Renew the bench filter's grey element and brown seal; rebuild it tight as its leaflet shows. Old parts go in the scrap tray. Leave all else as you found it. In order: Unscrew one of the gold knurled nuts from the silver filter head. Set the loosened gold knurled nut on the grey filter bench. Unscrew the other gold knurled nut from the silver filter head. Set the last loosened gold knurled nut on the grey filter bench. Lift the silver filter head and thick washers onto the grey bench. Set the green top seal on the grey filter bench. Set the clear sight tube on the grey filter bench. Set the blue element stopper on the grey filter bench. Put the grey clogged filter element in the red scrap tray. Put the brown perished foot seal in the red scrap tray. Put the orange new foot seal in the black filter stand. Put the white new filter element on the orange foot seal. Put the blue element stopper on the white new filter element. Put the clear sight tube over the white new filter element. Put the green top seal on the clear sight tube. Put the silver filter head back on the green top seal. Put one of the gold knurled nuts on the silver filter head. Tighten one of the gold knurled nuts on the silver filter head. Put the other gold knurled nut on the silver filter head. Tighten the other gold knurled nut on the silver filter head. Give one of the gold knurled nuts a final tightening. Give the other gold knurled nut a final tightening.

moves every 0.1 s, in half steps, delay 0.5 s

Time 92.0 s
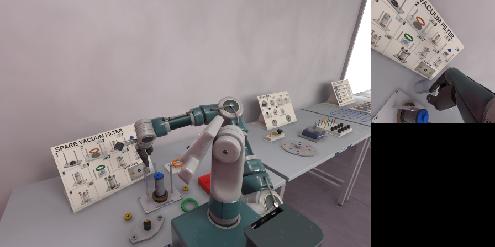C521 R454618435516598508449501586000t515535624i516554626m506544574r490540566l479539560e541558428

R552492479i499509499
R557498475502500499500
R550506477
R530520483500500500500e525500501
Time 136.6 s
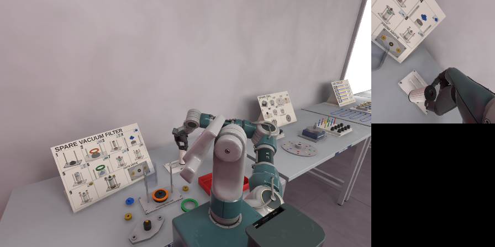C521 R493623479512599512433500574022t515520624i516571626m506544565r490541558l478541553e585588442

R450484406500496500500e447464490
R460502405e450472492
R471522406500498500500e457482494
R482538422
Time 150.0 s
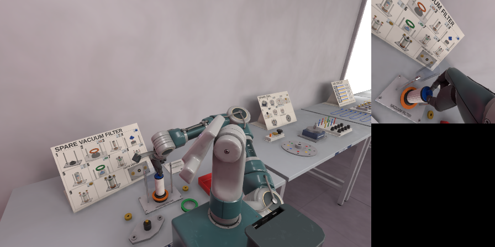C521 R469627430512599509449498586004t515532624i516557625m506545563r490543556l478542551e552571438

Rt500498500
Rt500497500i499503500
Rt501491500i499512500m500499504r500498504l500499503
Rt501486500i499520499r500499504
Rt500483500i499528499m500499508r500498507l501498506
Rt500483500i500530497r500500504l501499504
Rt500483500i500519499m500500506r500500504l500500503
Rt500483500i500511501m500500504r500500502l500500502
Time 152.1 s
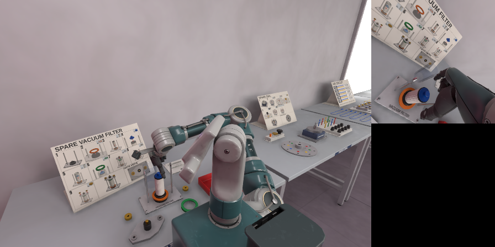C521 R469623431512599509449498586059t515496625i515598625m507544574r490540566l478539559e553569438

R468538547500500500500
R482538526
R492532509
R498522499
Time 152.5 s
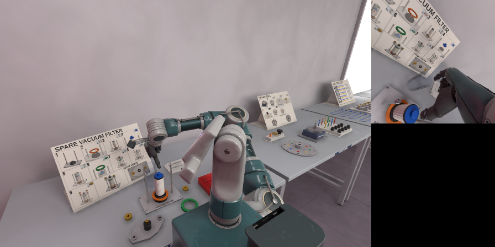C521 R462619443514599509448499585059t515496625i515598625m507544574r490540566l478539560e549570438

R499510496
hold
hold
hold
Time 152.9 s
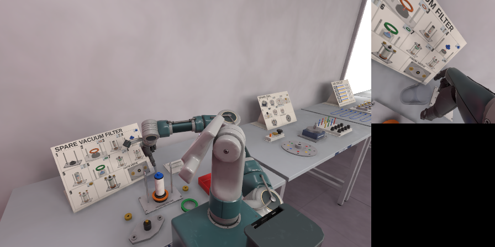C521 R455626455515598509448501586059t515496625i515598625m507544574r490540566l478539560e543576440

hold
R499510496
R498518494
R498522494499500498500
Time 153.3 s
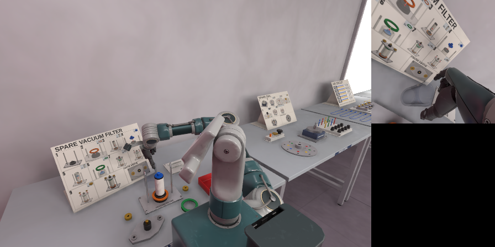C521 R454629455515599509448500586059t515496625i515598625m507544574r490540566l478539560e543577441

R499520496
R499516498
R499510498
R499506498
R499504496
hold
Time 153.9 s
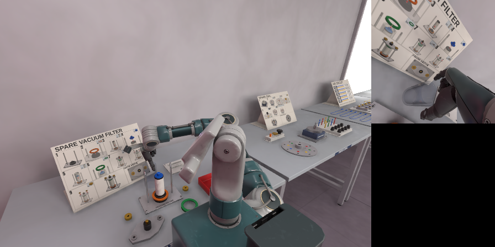C521 R454632455515598509448500586059t515496625i515598625m507544574r490540566l478539560e543579441

hold
hold
Rt500504500i500494500
hold
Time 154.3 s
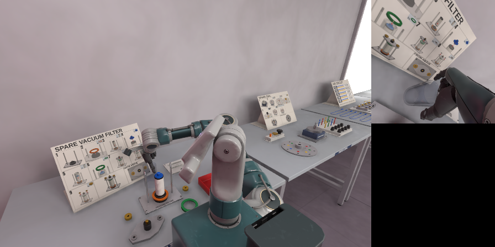C521 R454635455515598509448501586059t515496625i515598625m507544574r490540566l478539560e542580442

Rt500504500i500495500
Rt500504500i500495500
Ri500495500
Rt500504500i500495500
Rt500503500i500495500
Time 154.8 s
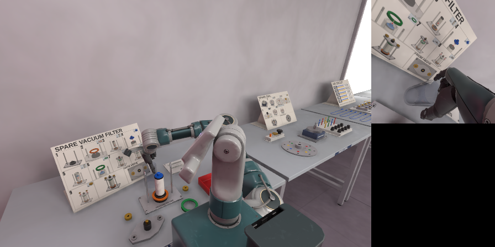C521 R454635455515598509448501586055t515498625i515594625m507544574r490540566l478539560e542580442

Rt500503500i500495500
Rt500503500i500495500
Rt500503500i500501500
Rt500499500i500499500
Rt500505500i500493500m500500499r500500499l501501499
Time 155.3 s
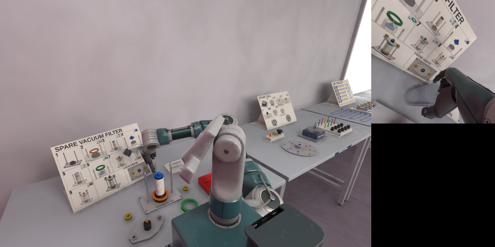C521 R454635455515598509448501586047t515503625i515587625m507544574r490540566l478539560e542580442

Rt501511500i501487499m500500497r500500497l501500497
Rt501515500i501485499
R499490498m500500497r500500497l501500497
R499474498t500515499i501485499m500500497r500500497l501501497e500484494
R500450494m500500497
R504428486m500500497r500500497l500500498
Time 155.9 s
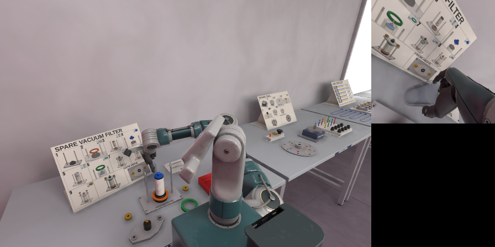C521 R454635455515598509448501586043t515506625i515584625m507544574r490540566l478539559e542580442

R509414481m500500497r500501497l500500498
R513402480502500499500
R516398475t501515499m500500497r500501497l500501498e514456475
R518400468e513454473
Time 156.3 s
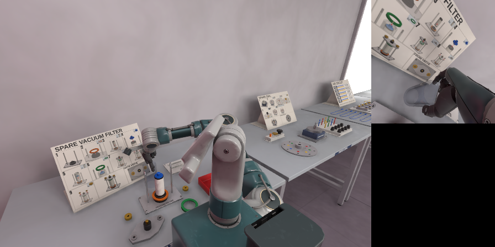C521 R454633455515598508448501586041t515507625i515582625m507544570r490540562l479539556e542579441

R523406458500500500500e516458475
R530418446m500501498r500501499l500501499e520462476
R538438435e525468478
R540458430e526474482
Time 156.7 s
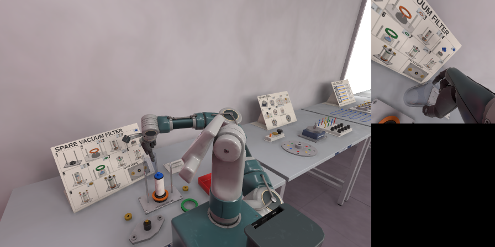C521 R456616452515598509448500586041t515507625i515582626m507544566r490541559l479540553e544571438

R534482438r499501499e522484490
R524504452e515492496
R515518471
R504522486
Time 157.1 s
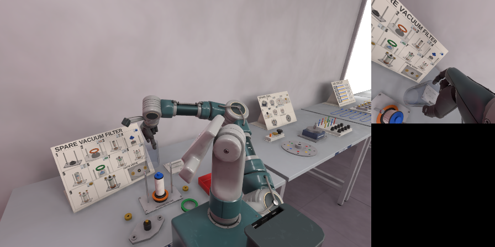C521 R461597444515598509448500586041t515507624i515582626m507544564r490541557l478541552e548562432

R501518496
R499510496
hold
R499500496
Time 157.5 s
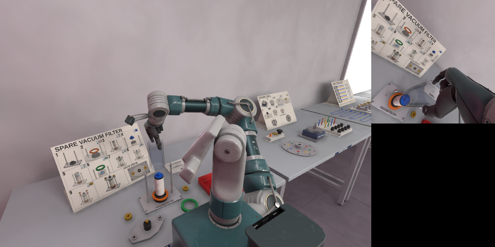C521 R468592431515598509448500586041t515507624i515582626m507545563r490542556l478541551e553558429

hold
hold
hold
R502510499497500505500
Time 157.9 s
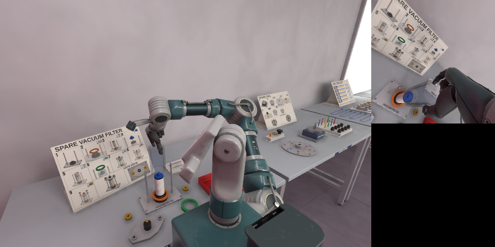C521 R469596430515598509448500586041t515507624i515582626m507545563r490542556l478541551e553559430

R505524503494500508500
R505550503
R502574499499500502500
R499588496e500530521
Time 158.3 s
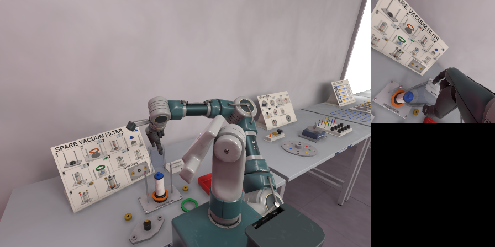C521 R469596430515598509448500586041t515507624i515582626m507545563r490542556l478541551e553559430

R499588496e497528520
R500576494e494526516
R501560496
R499542496
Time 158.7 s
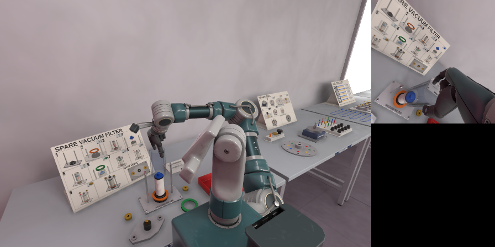C521 R470602431511599506448501586041t515507624i515582626m507545563r490542556l478541551e556562433

R499528496
R499522496
R499518498
R499510498
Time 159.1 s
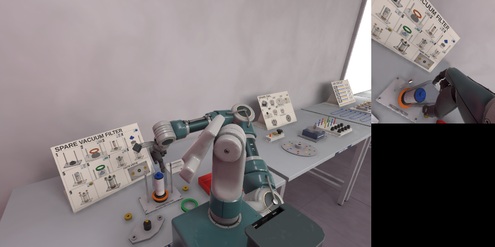C521 R470620431511599506448500586041t515507624i515582626m507545563r490542556l478541551e555568437

hold
hold
hold
R499498498
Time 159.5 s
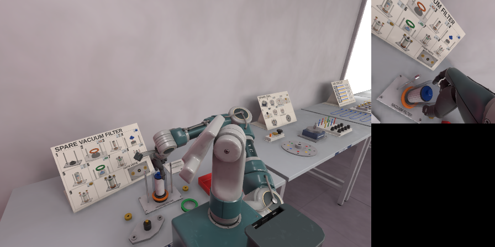C521 R470628430511599506448500586041t515507624i515582626m507545563r490542556l478541551e554571439

hold
hold
hold
hold
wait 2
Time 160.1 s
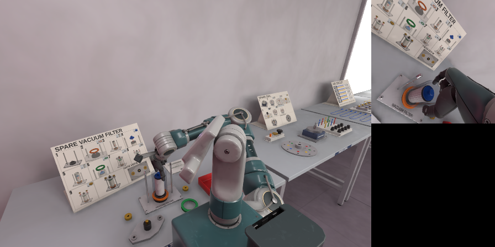C521 R470629430511599506448500586041t515507624i515582626m507545563r490542556l478541551e554572439

hold
Rt500510500i501489499
Rt500503500i500497500
Rt500499500i500501500
Rt500499500i500502500
Rt500498500i500502500
Rt500498500i500502500
Rt500494500i500508500m500499502r500499502l500499501
Rt500490500i500513500m500499506r500499504l500499503
Rt500490500i500513500m500498507
Rt500495500m500499507r500499506l501499505
Rm500500506
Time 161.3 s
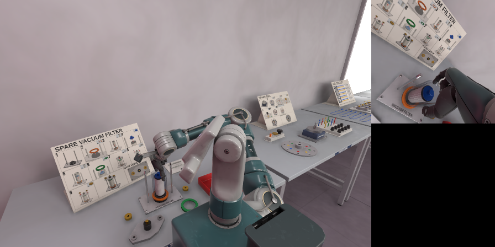C521 R470629430511599506448500586044t515505624i515584626m507545563r490542556l478541551e553572439

Rr500499505l500500503
R499496496r500500502l500500502
R499484498r500500502
R504470499500502500500l501500501
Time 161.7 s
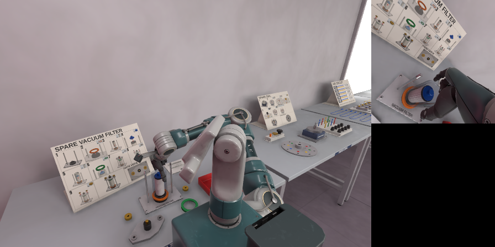C521 R470629430511599506448500586060t515495624i515597626m507543568r490541559l478540553e554572439

R520460503500508500500l501500501
R539460505499516498500
R565472510499524498500
R582490510501530498500l500499501
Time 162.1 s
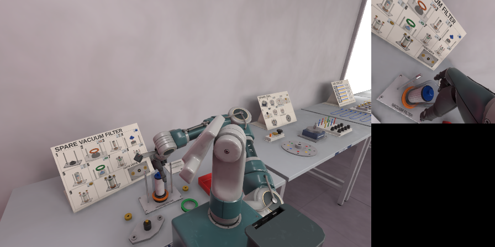C521 R470628430511599506448500586062t515494625i515599626m507543574r490540565l478540557e553572439

R586510502501536498500e552496493
R579526492501538496500e538496493
R567540481501538496500e520500498
R556550471501536496500e502488491
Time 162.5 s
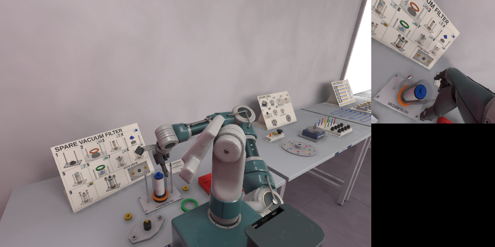C521 R474621431512599505454501589062t515494625i515599626m507543574r490540566l479540559e557569438

R543560461501536496500e480478487
R530566452501538496500e455478490
R517574449501536496500e434474488
R510578455499532496500e427486492
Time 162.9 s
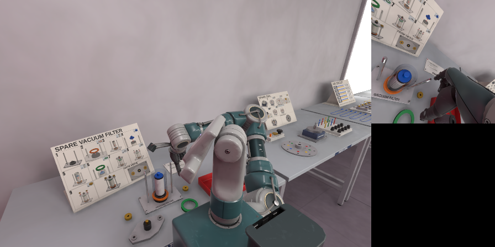C521 R492622432513599503477501597062t515494625i515599626m507543574r490540566l479539560e568568437

R505572467499526498500
R501562481499518498500
R499544490500510500500
R499528496
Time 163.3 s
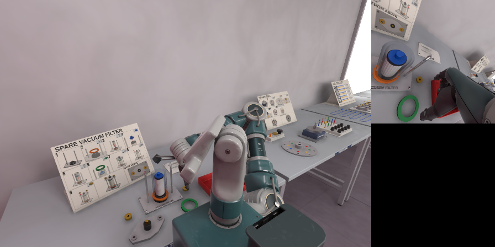C521 R501635425516599499504500600062t515494625i515599626m507543574r490540566l478539560e564565435

R501514496
R499506496
hold
hold
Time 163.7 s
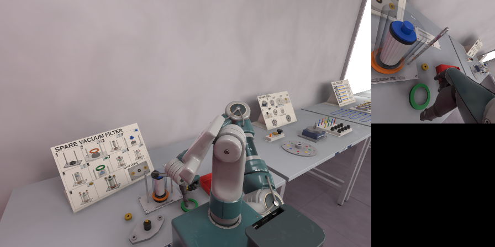C521 R503650418517598496523500597062t515494625i515599626m507543574r490540566l478539560e550565435

hold
R501514498
R501526498499500498500
R501528496
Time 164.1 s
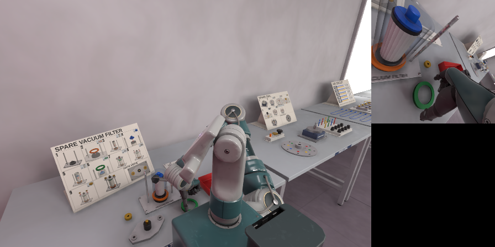C521 R503654418516599496524500597062t515494625i515599626m507543574r490540566l478539560e547567436

R499520496
R499512496
R499506498
hold
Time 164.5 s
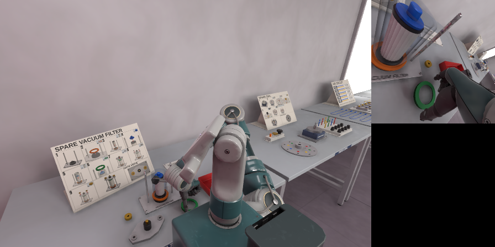C521 R503656418517599496524500597062t515494625i515599626m507543574r490540566l478539560e547568436

hold
hold
Rt500505500i500497500
hold
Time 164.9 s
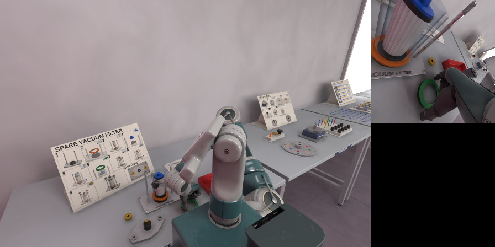C521 R503660417517598496524500597062t515494625i515599626m507543574r490540566l478539560e544571437

Ri500497500
Rt500504500i500497500
Rt500504500i500497500
Rt500504500i500497500
Rt500504500i500498500
Rt500504500i500497500
Rt500501500
Rt500503500
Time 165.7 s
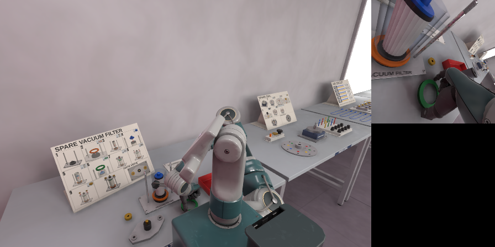C521 R503660418517598496524500597054t515500625i515595626m507543574r490540566l478539560e544571437

Rt500507500i500494501m500500498r500500498l501501498
Rt500512500i501490501m500500497r500500497
R499490498m500500497l501500497
R499472498500498500500i501488500m500500497r500500497l501500497
R495448497500494500500t501511500m500500497r500500497
R491426496500488500500m500500497l500500498
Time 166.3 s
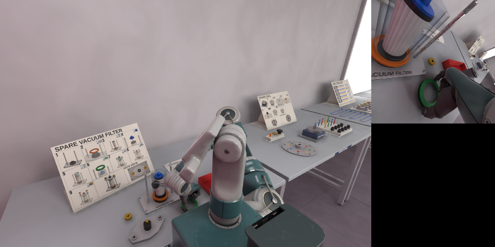C521 R503660418517598496524500597049t515504624i515592626m507543574r490540566l478539560e544571437

R479410498500480500500m500500497r500500497l500500498e543456475
R468402499500474500500
R465398500500468500500m500500497r500501497l500501498
R469394501501466502500
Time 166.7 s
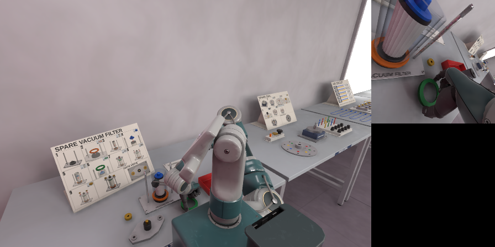C521 R503658418517598496524500597047t515506624i515591626m507543570r490540563l479539557e545569437

R468396505501464502500
R457402510500462500500m500501498r500501498l500501498
R443412518500462500500e508490491
R431422526500464500500e494492493
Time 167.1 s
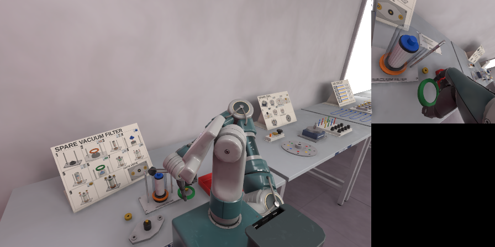C521 R499640418518598498510500599047t515505624i515591626m507543567r490540559l479539554e553561432

R427440527502468501500m500501499r500502499
R431464526502472501500
R440494523501478502500
R453526518501482502500
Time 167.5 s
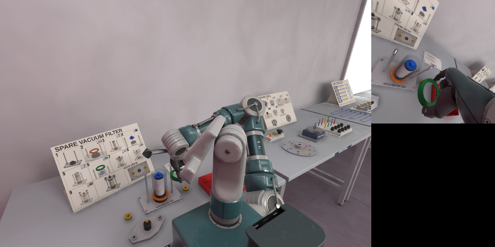C521 R491618419517598502484501599047t516505624i515591626m507544564r490541557l478541552e561557429

R470550511501484502500
R484562502501486502500
R493558498500490500500
R497542497e496512509
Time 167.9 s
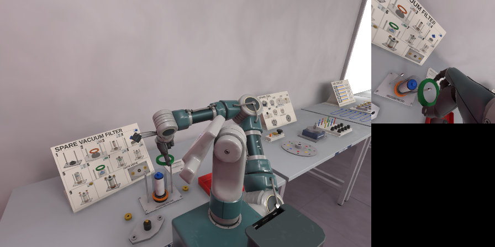C521 R477605426516598506461500592047t516505624i515591626m507545563r490543556l478541551e557556428

R499524496
R499510496
R499504498
hold
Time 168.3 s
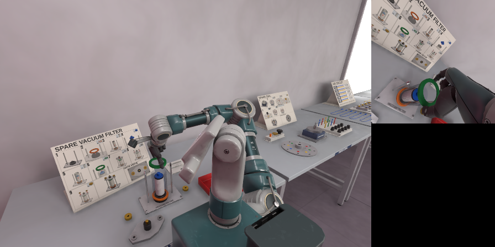C521 R469614429515599508450500587048t516505624i515591626m507545563r490543556l478541551e553562432

hold
hold
R503508497
R506518498502500499500
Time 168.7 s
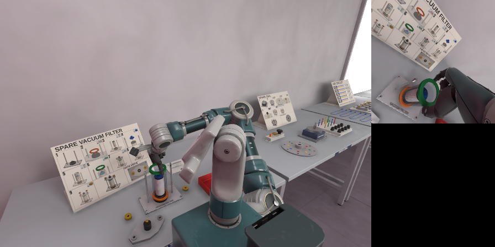C521 R469620429515599508448501586048t516505624i515591626m507545563r490543556l478541551e552563434

R504520499
R501516498
R499514496
R499512498
hold
